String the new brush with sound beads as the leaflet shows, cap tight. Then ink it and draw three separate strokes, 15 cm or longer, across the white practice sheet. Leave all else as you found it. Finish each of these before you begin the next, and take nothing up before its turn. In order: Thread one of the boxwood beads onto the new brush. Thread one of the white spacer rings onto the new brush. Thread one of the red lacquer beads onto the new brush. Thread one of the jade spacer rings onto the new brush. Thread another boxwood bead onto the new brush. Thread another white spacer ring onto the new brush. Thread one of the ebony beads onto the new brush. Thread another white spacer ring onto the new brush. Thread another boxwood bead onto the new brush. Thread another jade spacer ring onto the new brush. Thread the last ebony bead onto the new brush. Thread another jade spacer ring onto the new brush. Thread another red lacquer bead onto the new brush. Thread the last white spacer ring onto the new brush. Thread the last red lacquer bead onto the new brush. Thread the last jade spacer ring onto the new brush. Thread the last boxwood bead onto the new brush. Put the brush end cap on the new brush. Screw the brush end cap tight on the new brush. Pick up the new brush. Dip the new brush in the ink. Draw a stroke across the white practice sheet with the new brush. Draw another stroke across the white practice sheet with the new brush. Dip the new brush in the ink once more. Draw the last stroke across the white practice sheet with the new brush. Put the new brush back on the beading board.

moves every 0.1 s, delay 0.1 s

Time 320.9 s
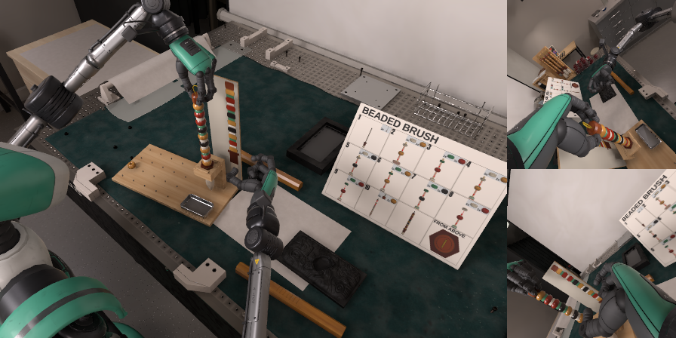C546 R494658407434500575575500566028t516517607i516577608m506544574r490540566l478539560e490673274 L467633438500600500419500559018t514472624i525439626m506438625r490457556l478458551e386630428

Lt501501500i500498500m500498500
Lt501501500i500498500m500498500
Lt500502500i500497500m500497500
Lt500507500i499490500m500492500r500502503l501502502
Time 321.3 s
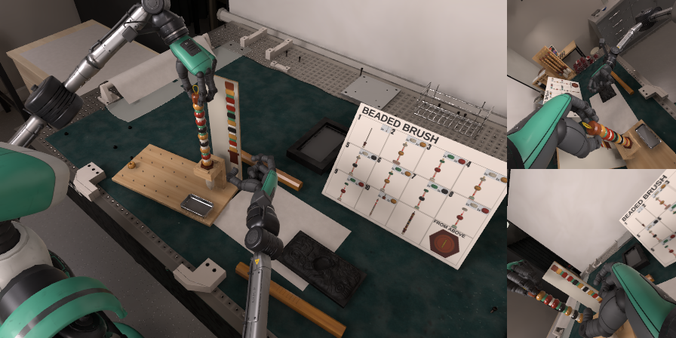C546 R494658408434500575575500566028t516517607i516577608m506544574r490540566l478539560e490673274 L467633438500600500419500559023t514474624i525436626m506436625r490457556l478458551e385630428

Lt501511500i499487500m500488500r500503504l501502503
Lt501507500r500502506l500502506
Li500496499
Lm501499500l500501503
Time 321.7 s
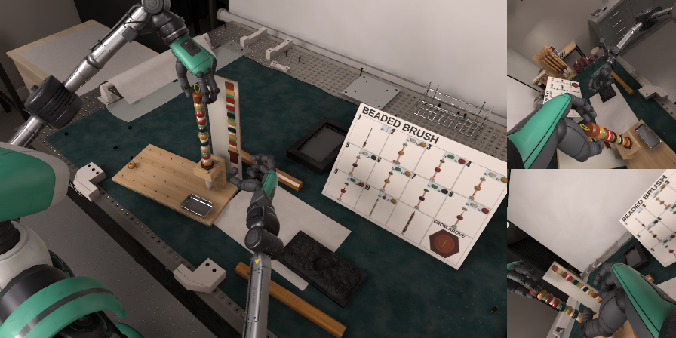C546 R494658407434500575575500566028t516517607i516577608m506544574r490540566l478539560e490673274 L467633438500600500419500558044t515483624i524424626m506424625r490460561l478461556e385630429

Lr500500502l500500502
L500499500500498500500r500500502
L499499501500495500500r500500502l501500502e491499506
L499500501500490500500r500500502
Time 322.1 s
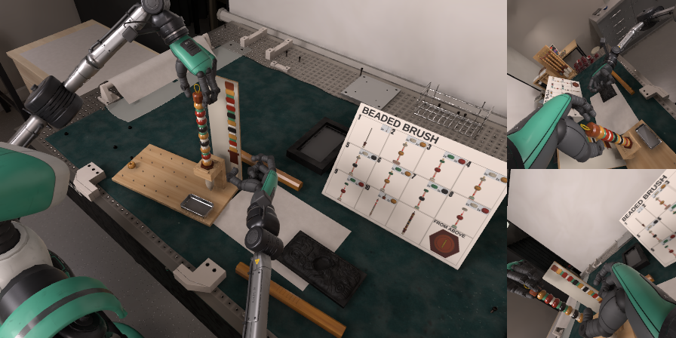C546 R494658407434500575575500566028t516517607i516577608m506544574r490540566l478539560e490673274 L467633439500600500416500554044t515483624i524424625m507424625r490460565l479461559e384630429

L499500501500485500500
L500501501500482500500
L500500500500481499500
L500500499500482499500
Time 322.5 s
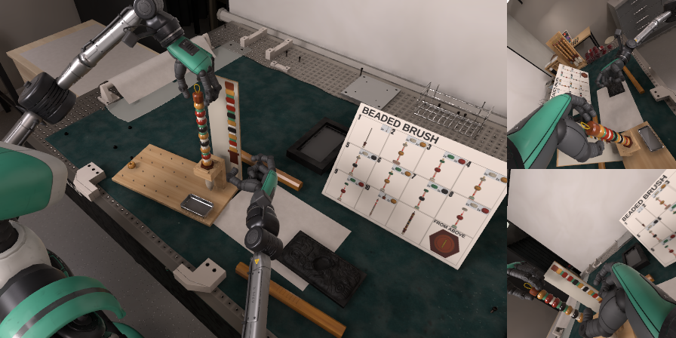C546 R494658408434500575575500566028t516517607i516577608m506544574r490540566l478539560e490673274 L467633439500600500406500535044t515483624i524424625m507424625r490460566l479461560e378631435

L499500499500482500500
L499499500500482500500e488495504
L500499500500481500500e489493502
L500499501500481500500
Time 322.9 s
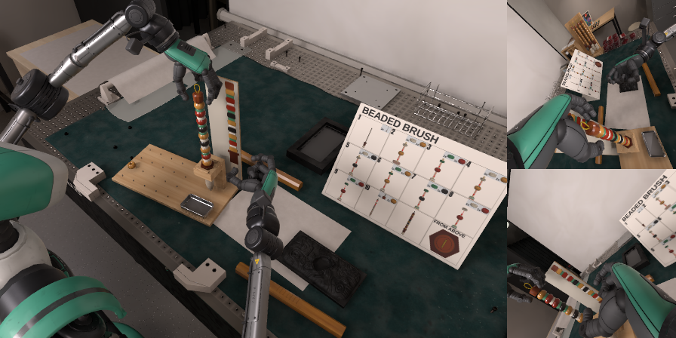C546 R494658408434500575575500566028t516517607i516577608m506544574r490540566l478539560e490673274 L467633439500600500400500509044t515483624i524424625m507424625r490460566l479461560e373629437

L500498500500482500500
L500498500500482500500
L500499500500481500500
L500500500500481500500
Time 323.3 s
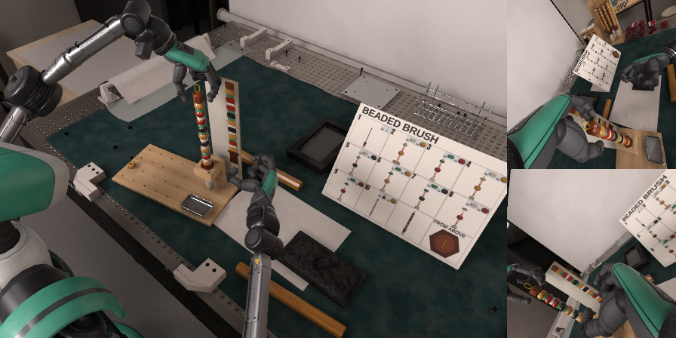C546 R494658407434500575575500566028t516517607i516577608m506544574r490540566l478539560e490673274 L467633439500600499402500478044t515483624i524424625m507424625r490460566l479461560e371627437

L500499500500482500500
L500500500501482500500
L500499499501482500500e499489493
L500499499500482500500
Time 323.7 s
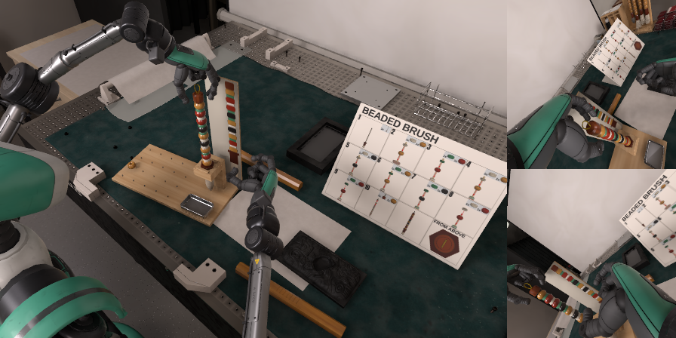C546 R494658408434500575575500566028t516517607i516577608m506544574r490540566l478539560e490673274 L467633439500600500410500457044t515483624i524424625m507424625r490460566l479461560e370624435

L500499500500481500500
L500499500500481500500
L500499499500482500500
L499500500500482501500
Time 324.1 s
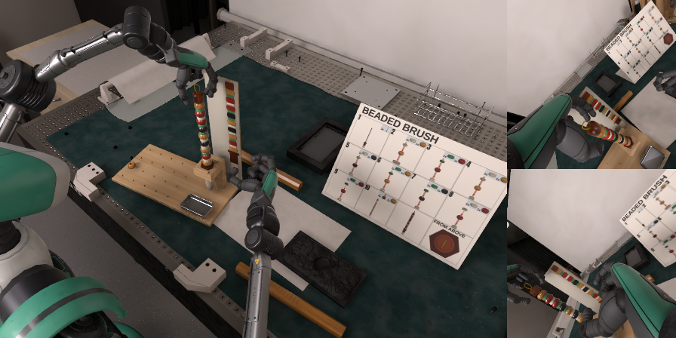C546 R494658407434500575575500566028t516517607i516577608m506544574r490540566l478539560e491673274 L467633439501600500427500432044t515483624i524424625m507424625r490460566l479461560e371621432

L500499500501481501500
L500499500500481500500
L500500500500482500500
L499500500500482500500
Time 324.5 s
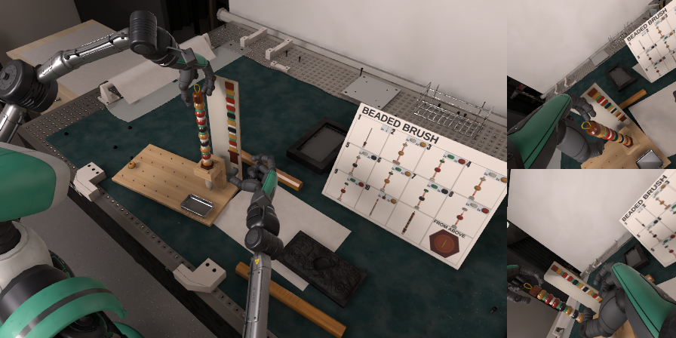C546 R494658408434500575575500566028t516517607i516577608m506544574r490540566l478539560e491673274 L467633439500600499447500415044t515483624i524424625m507424625r490460566l479461560e375619428

L499500499501482500500e510493487
L499500500501482500500e511493486
L500499500500482500500e513495486
L500499500500481500500
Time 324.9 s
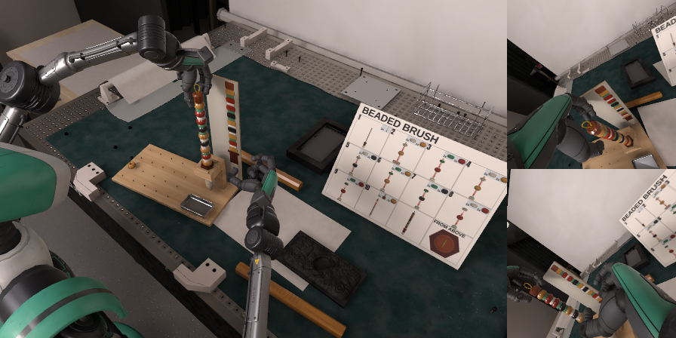C546 R494658407434500575575500566028t516517607i516577608m506544574r490540566l478539560e491674274 L467632439501600500472500404044t515483624i524424625m507424625r490460566l479461560e380616422

L500500500500481500500
L500501500500482501500
L500501500500482501500
L500501500500482500500
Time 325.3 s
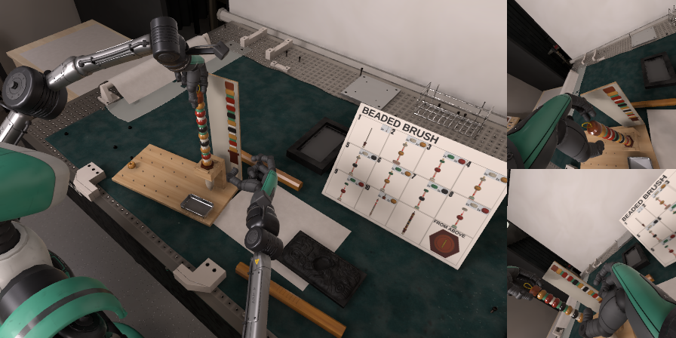C546 R494658408434500575575500566028t516517607i516577608m506544574r490540566l478539560e490673274 L467633439500600500495500400044t515483624i524424625m507424625r490460566l479461560e386617416

L500500500500482500500
L500500500500483500500
L500500500501487500500
L499500500501492500500
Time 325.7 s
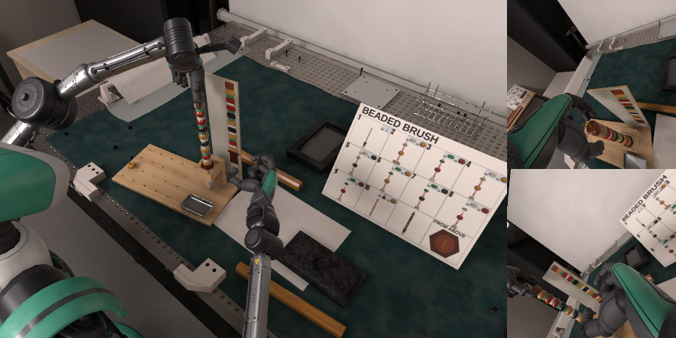C546 R494658407434500575575500566028t516517607i516577608m506544574r490540566l478539560e490673274 L467633439500600500518500402044t515483624i524424625m507424625r490460566l479461560e393619409

L499499500
hold
hold
L500500499500500500500
Lt500495500i500504500m500505500
